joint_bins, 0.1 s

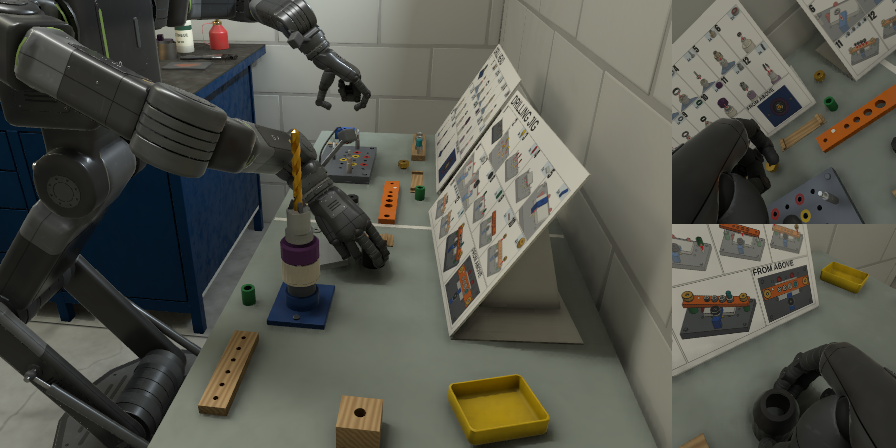R joints 75 25 -109 96 27 -81 156, 532 -105 827, 39 26 -88, 57 -82 0, 44, tips 15 17 124, 24 76 125, 6 76 125, -10 40 66, -21 39 60. L joints 76 71 -81 126 51 -68 62, 432 274 971, 0 -1 -100, -100 0 0, 33, tips 15 -14 108, 16 -80 109, 6 -44 74, -10 -41 66, -22 -40 60. Torso joints 328. Base. Camera 595 -978 1334, -13 88 -46, 99 14 -1

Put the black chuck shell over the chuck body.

128 128 128 128 128 128 128 95 128 129 128 128 127 128 128 127 128 128 128 128 128 128 128 128 128 128 128 128 128 128 87 128 128 128 128 128 128 128 128 128 128 128 128 128 128 128 128 128 128 128
